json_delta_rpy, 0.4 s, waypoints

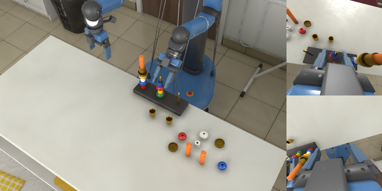R 638 2 206, 0 0 -100, 0 -100 0, 94. L 548 280 118, 70 9 -70, 13 -99 0, 50. Camera 1276 889 1217, -44 -44 -78, -67 74 -4

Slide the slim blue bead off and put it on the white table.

{"right": {"position": {"x": -0.3, "y": 0.1, "z": 0.2}}, "left": {"position": {"x": 2.2, "y": -0.7, "z": 0.3}, "rotation": {"roll": 0.0, "pitch": -0.1, "yaw": 0.0}, "grip": 0.51}}
